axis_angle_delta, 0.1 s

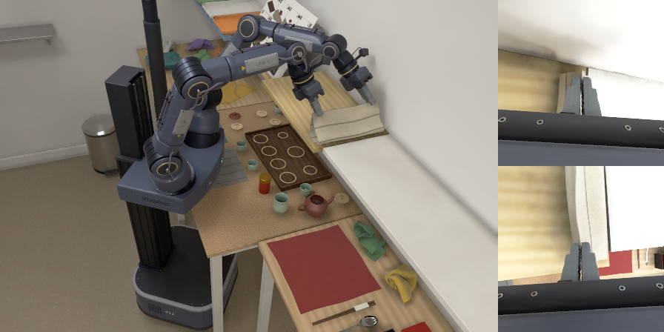R 533 2 1285, 47 6 -88, 56 -79 24, 2. L 696 126 1284, 70 -15 -70, 46 -65 60, 2. Base. Camera 589 -1125 1993, -18 74 -65, 96 27 3

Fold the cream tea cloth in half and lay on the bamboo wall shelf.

right position: -0.7 0.9 -1.2; rotation: -0.81 -0.59 0.06 1.1; gripper: 0.0
left position: -0.5 0.9 -1.2; rotation: 0.62 0.74 -0.24 2.1; gripper: 0.0
